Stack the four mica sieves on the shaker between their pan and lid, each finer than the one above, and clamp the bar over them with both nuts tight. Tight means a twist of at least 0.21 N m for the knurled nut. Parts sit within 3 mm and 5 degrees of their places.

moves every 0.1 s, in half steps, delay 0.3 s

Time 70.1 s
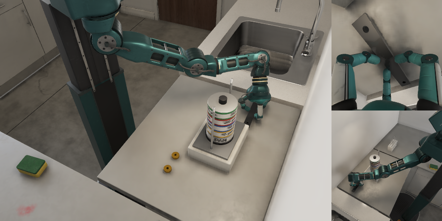C545 R580729469500600500499500600035t500475635i524514636m480512635e515665477

R500460500e500462500
R500462500e500462500
R500462500e500462500
R500462500e500462500
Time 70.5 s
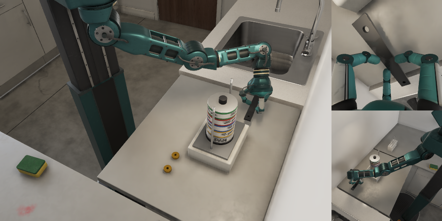C545 R580718469500600500499500600035t500475635i524514636m480512635e515655477

R500464500e500462500
R498464500e498462500
R498460500e498460500
R500460500e500458500
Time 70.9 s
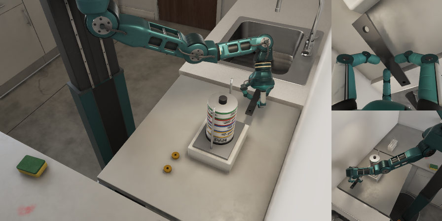C545 R580711469500600500499500600035t500475635i524514636m480512635e515649477

R500466500e500460500
R500478500e500464500
Re500478500
hold
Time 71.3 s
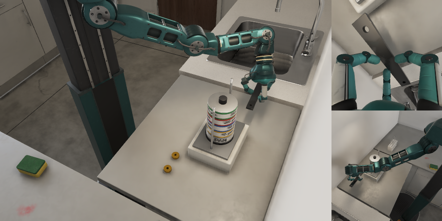C545 R580703469500600500499500600035t500475635i524514636m480512635e515639477

hold
hold
hold
B497500500
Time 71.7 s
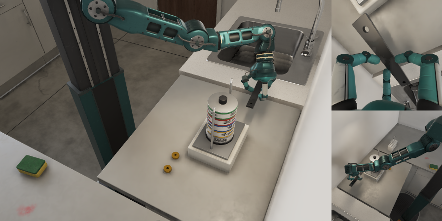C545 R580702469500600500499500600035t500475635i524514636m480512635e515636477

B487500500
B472500500
B458500500
B447500500
B441500500
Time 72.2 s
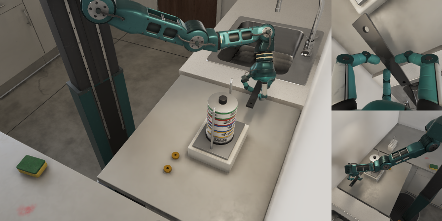C545 R580702470500600500499500600035t500475635i524514636m480512635e514636478

B439500500
B443500500
B452500500
B465500500
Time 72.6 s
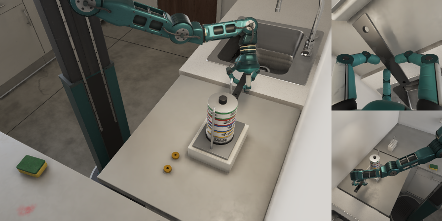C545 R565702486500600500499500600035t500475635i524514636m480512635e501636494

B479500500
hold
hold
hold
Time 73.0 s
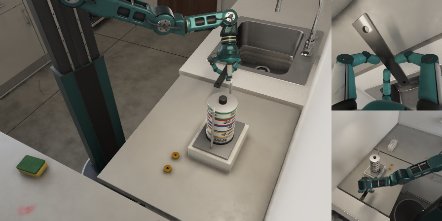C545 R551702502500600499499501600035t500475635i524514636m480512635e487636509

hold
hold
hold
R492482485
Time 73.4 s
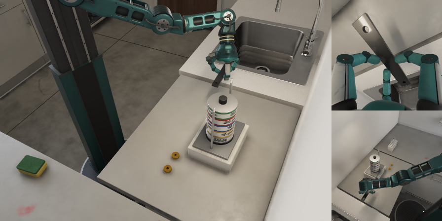C545 R551702502500600500499500600035t500475635i524514636m480512635e486636510

R487466464
R482450443498502500500
R475440432
R472430426498502500500
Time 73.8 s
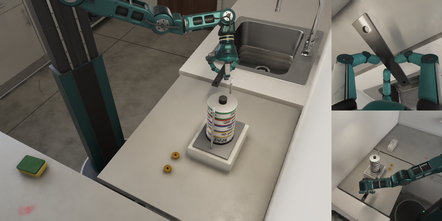C545 R550700501500600499499501600035t500475635i524514636m480512635e484640508

R468426421498502500500
R471426415496502499500
R474428412
R478432410498502498500
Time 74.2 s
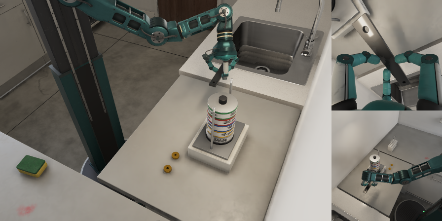C545 R545687486501600498500502600035t500475635i524514636m480512635e480646501

R480434408
R483438403
R487442399502500500500
R491450400
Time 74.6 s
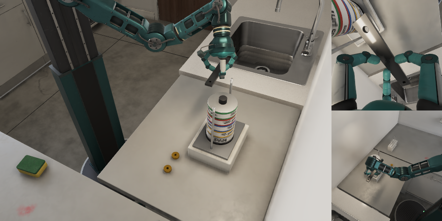C545 R540674470502600497501503600035t500475635i524514636m480512635e480646494

R497458401502500500500
R503472406502500502500
R508482414502502502500
R509496431502502502500
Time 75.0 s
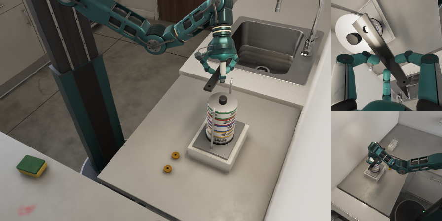C545 R537662450502600498501502600035t500475635i524514636m480512635e482641482

R509504447
R504506470
hold
hold
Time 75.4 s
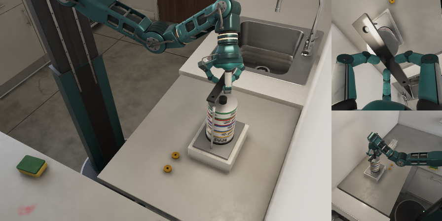C545 R538659430500600500502500600035t500475635i524514636m480512635e484630469

hold
hold
hold
R500502500498500498500
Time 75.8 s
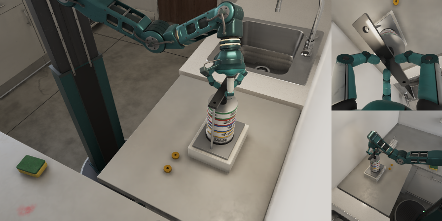C545 R538659428500600500502500600035t500475635i524514636m480512635e484630469

R500506500497500495500
R500510500
R500512500
R500510500
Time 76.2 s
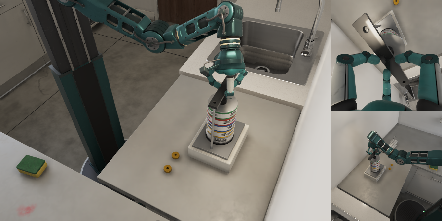C545 R538660428501600499502501600035t500475635i524514636m480512635e483630469

R500510500
R500510500
R500510500
R500510500
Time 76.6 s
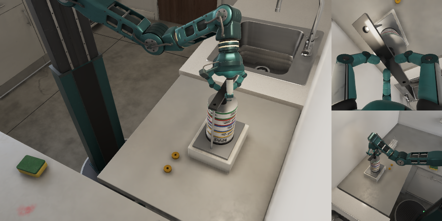C545 R539662428502600498502502600035t500475635i524514636m480512635e482633469

R500512500
R500512500
R500510500
R498510500
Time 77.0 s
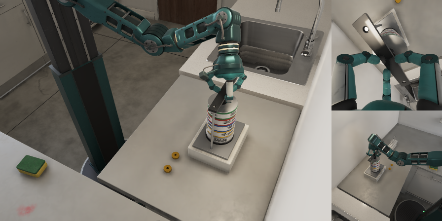C545 R539664428502600498502502600035t500475635i525514636m480512635e482634470

R498510500
R500510500
R500508500
hold
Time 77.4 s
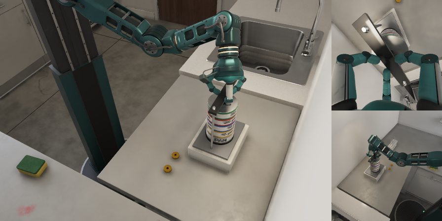C545 R539667428502600498502502600035t500475634i525514636m480512635e481635470

R500502502
hold
hold
R500502500
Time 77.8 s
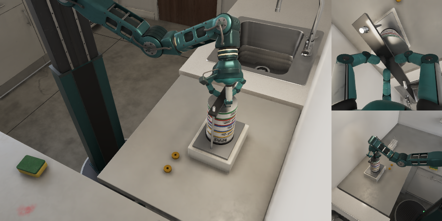C545 R539668428502600498502502600035t500475634i525514636m480512635e481636470

Rt500501500i492495497m503498498
Rt500495503i499500501m496502502
R500500500t500492503i504503503m491505504
R500490500t500491504i505503503m490506504
R498478500t500494503i506503502m491505503
R482466500496506497500t500498502i503501501m497502501
R460462501493512495500t500501499i500500499m500500499
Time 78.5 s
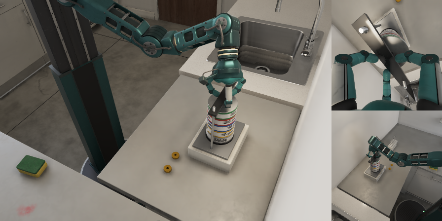C545 R538668428502600498502502600044t500469637i526515638m475514638e481636470

R436474499493516493500
R420490495493520493500i499500500m501500500
R409514488497526494500i499500499m501499499
R406536479499530494500t500501499i499500500m501500500
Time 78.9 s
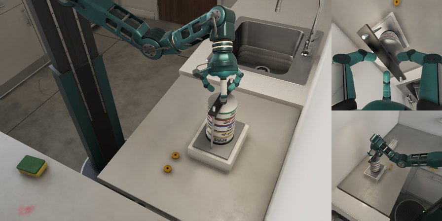C545 R533662428505600495508505600052t500466639i530517639m470517639e480637470

R411560474501532496500t500502500i497498499m504498499
R419576471503534496500t500501499i499499498m501499498
R429586472504538499500t500501500i498499499m502499499
R439594476508540501500t500503499i495497498m504497498
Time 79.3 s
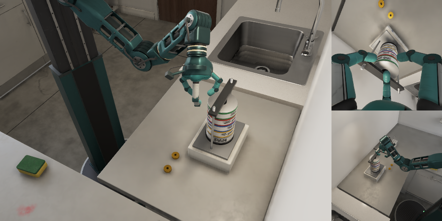C545 R515666425509599491527506596050t500467637i529517638m471517638e470650470

R450602479508538503500t500500499i501500500m499500500
R460608480507538505500
R470610482509538505500t500498500
R476610485509538505500
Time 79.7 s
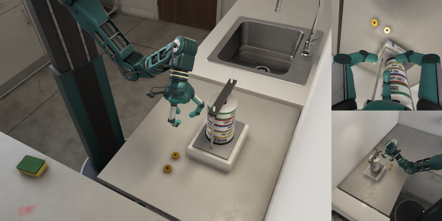C545 R501684420508599493552502586042t500470637i525514636m475515636e458660470

R481608489507538505500
R489604494505534505500
R496588499504526503500
R501570506502518502500
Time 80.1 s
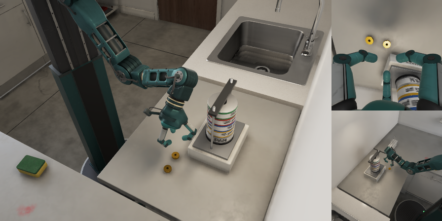C545 R494710416502600498575499566047t500468636i528516637m473516637e453663468

R501540506500510502500
hold
R500500500
hold
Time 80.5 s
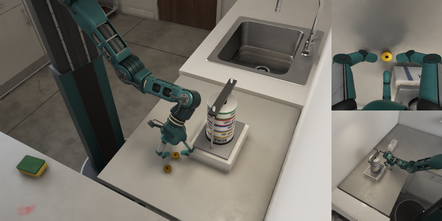C545 R493725417500600500584500555047t500468636i528516637m472516637e455661466

hold
R500514498
R500526498
R500530498
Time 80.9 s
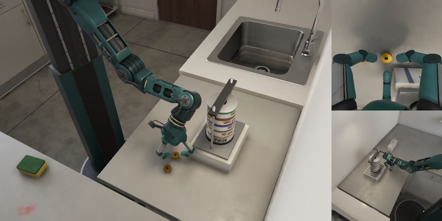C545 R493725417500600500584500554047t500468636i528516637m472516637e456661466

R500526498t500502500i498499500m502499500
R500520500t500501500i497498499m502499499
R500514500t500503499i494497497m505497497
R500508500t500499501i499500500m501500500
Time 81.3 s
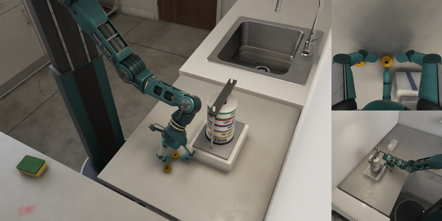C545 R493730417500600500584500554047t500468636i528516637m472516637e456660465

Rt500501500
hold
Rt500504500i498499501m502499501
Rt500509500i493496500m507496500
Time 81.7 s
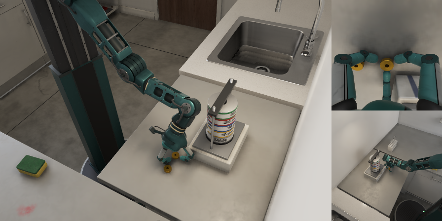C545 R493733417500600500584500554042t500469637i525514636m475514636e457659465

Rt500512500i489494500m510494500
Rt500508500i493496500m507496500
Rt500499499i498499498m502499498
Rt500500497i495497495m504498496
Rt500503496i492496493m507496494
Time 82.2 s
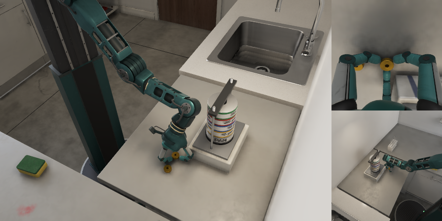C545 R493733417500600500584500554026t500479637i519511637m481511637e457659465

Ri493496495
Rt500506498i492495496m507496496
Ri493496497
Rt500505498
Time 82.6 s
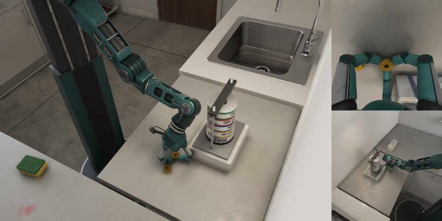C545 R493733417500600500584500554025t500478635i518510635m482510635e457659465

Ri493495496
Rt500503498i495497497m504497498
R500498500
R500490500
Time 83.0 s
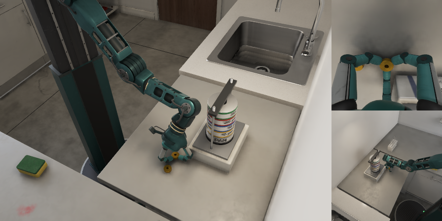C545 R493733417500600500584500554024t500479635i518510636m482510635e457659465

R498478500m505497498
R497464494502488498500
R494450485502474498500
R492438483502464498500i494496497m506496497
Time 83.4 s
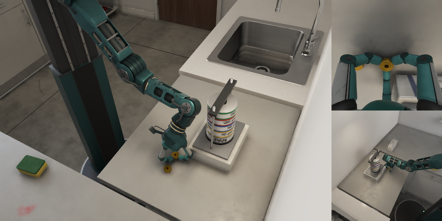C545 R493732417500600500584500554025t500479635i518510636m482510635e457659465

R494430487500460500500t500504498i494495496m507495496
R499424490500460500500t500505497i493495495m507495495
R505420493500460500500i493495495m507495495
R511418495500460500500i493495496m507495496
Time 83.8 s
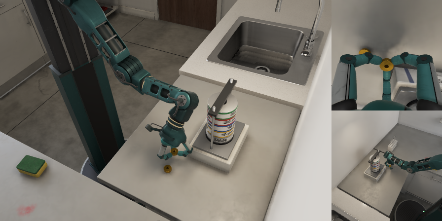C545 R492723414501600501574499567025t500479635i518510636m482510636e453662466

R514416500498460500500i493495496m507495496
R518416500498460500500
R522414501500460500500
R526414504500460500500
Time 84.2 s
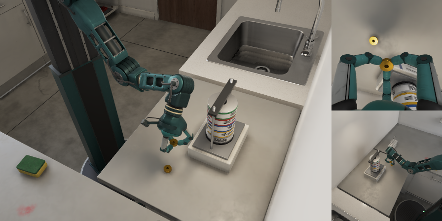C545 R493706413501600501552499585024t500479635i518510635m483510636e452664467

R529418506500460500500
R532422504500460500500i493494496m507495496
R536424503500462500500i493494496m507495496
R540430501498462500500i493494496m507495496
